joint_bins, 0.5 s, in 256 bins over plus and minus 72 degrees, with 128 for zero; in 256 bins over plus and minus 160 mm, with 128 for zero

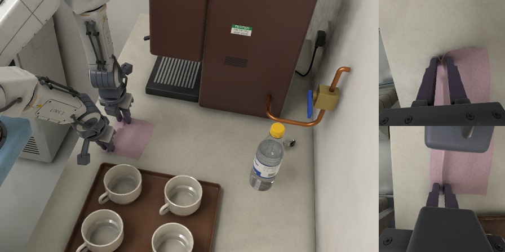R joints -67 61 81 21 19 -36, 487 380 16, 3 38 -93, 100 -10 0, 10. L joints 47 43 132 -130 14 -13, 499 491 15, 3 31 -95, 100 -9 0, 17. Torso joints 766. Camera 787 -284 893, -8 67 -74, 98 19 6

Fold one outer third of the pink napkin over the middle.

129 128 127 130 128 125 15 127 128 126 134 127 124 16 128
